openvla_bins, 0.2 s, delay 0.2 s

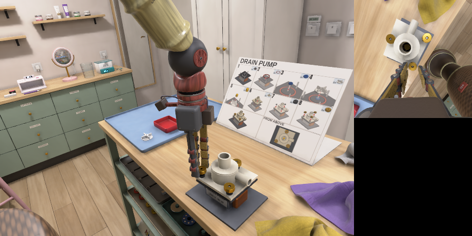R 54 122 592, 11 90 42, -37 43 -82, 32. Camera 466, -11 -90 -42

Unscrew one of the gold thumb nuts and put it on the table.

127 128 127 124 101 116 34
